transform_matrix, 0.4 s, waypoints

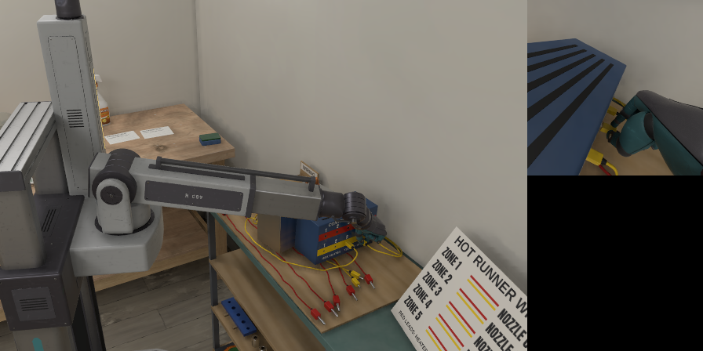R 761 25 916, -9 22 -97, 93 36 0, 0, tips 15 41 121, 16 62 122, 7 32 70, -8 29 64, -17 31 56. Base. Camera 249 -1257 1884, 13 87 -48, 99 -14 1
matrix: -0.352 0.932 -0.088 0.761 0.906 0.363 0.216 0.025 0.233 -0.004 -0.972 0.916; gripper: 0.000; thumb: 0.015 0.041 0.121; index: 0.016 0.062 0.122; middle: 0.007 0.032 0.070; ring: -0.008 0.029 0.064; little: -0.017 0.031 0.056
base: 0.000 0.000 0.000

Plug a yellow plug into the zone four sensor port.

matrix: -0.349 0.933 -0.093 0.759 0.905 0.361 0.226 0.031 0.244 -0.005 -0.970 0.916; thumb: 0.023 0.080 0.095; index: 0.024 0.020 0.099; middle: 0.007 0.032 0.069; ring: -0.008 0.029 0.063; little: -0.017 0.031 0.058
